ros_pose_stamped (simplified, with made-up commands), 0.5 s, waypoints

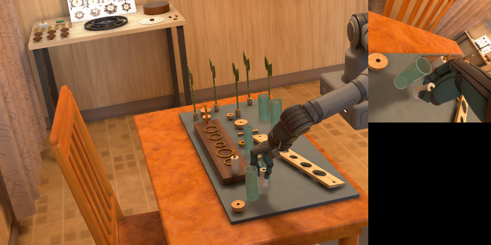R 473 283 77, 1 0 -100, 57 -82 0, 13, tips 13 26 104, 18 50 105, 4 53 105. Base. Camera 752 1483 845, -6 -90 -43, -99 12 -11
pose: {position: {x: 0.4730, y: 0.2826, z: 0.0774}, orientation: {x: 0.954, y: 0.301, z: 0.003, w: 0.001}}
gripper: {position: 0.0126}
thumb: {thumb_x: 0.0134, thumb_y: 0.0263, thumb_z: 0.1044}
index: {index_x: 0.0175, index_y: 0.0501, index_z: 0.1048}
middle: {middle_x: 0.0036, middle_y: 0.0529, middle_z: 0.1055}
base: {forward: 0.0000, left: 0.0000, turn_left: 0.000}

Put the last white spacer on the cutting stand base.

pose: {position: {x: 0.4749, y: 0.2771, z: 0.1577}, orientation: {x: 0.952, y: 0.306, z: -0.003, w: 0.001}}
gripper: {position: 0.0006}
thumb: {thumb_x: 0.0142, thumb_y: 0.0393, thumb_z: 0.1003}
index: {index_x: 0.0170, index_y: 0.0424, index_z: 0.1022}
middle: {middle_x: 0.0039, middle_y: 0.0470, middle_z: 0.1030}
base: {forward: 0.0002, left: 0.0001, turn_left: 0.000}
